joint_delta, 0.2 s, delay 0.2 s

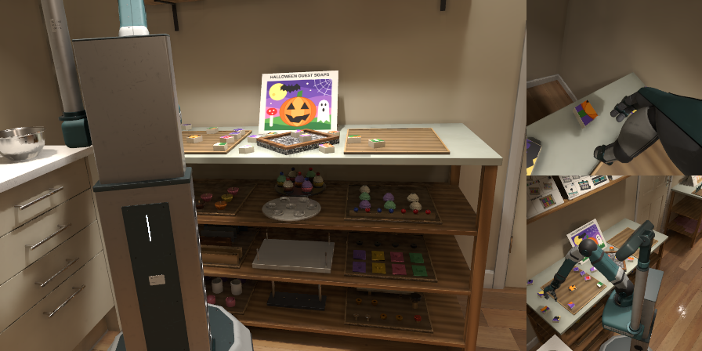R joints -6 32 118 0 12, 570 79 104, -12 11 -99, 99 -5 -12, 58, tips 15 11 124, 21 83 126, 4 84 125. Torso joints 718. Base. Camera -1274 -235 402, 95 -9 -31, -12 -99 -6

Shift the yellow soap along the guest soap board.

R590619361472701500t500500500i500501500m500501500 B500500500
